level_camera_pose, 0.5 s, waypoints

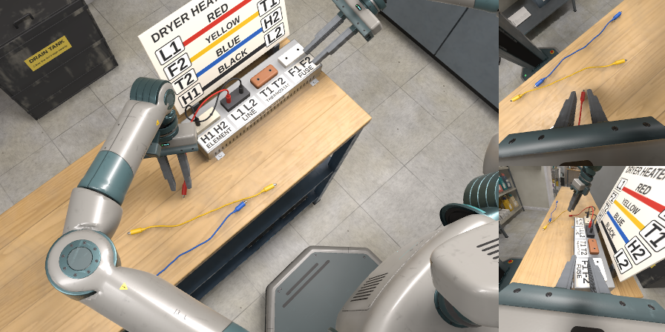R 160 895 625, -71 53 -46, -54 0 84, 28. L -168 948 298, 9 91 -40, -99 4 -14, 27. Base. Camera 1008, 0 94 34, 100 0 0
R540724406429553454446500584028 L458737324509591460401504486027 B500500500

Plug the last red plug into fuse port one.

L459740325497594467401501512027
